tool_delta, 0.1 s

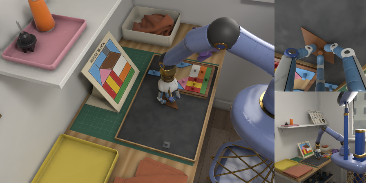R 58 1064 823, 0 100 0, -90 0 44, 22, tips 0 -19 147, 17 10 147, -16 10 146. Base. Camera 1092, -6 77 64, 100 8 0

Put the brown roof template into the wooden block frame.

R500500500500500500491t500506500i495497500m503498501 B500500500
